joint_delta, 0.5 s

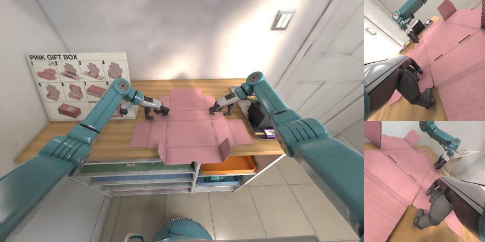R joints 70 20 -27 41 77 -93 -85, 607 -215 0, 0 12 -99, 0 99 12, 29, tips 16 16 107, 16 77 108, 6 43 74. L joints 63 15 -34 60 74 -80 -59, 605 98 0, 2 -12 -99, -17 98 -12, 30, tips 15 -16 107, 16 -78 107, 6 -44 74. Torso joints 259. Base. Camera 166 -3 452, 67 -3 -74, -4 -100 0

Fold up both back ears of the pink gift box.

R499498501525499496525500t500501500i500500500m500500499 L507493498508495497518499t501499499i500500500m500500499 B500500500
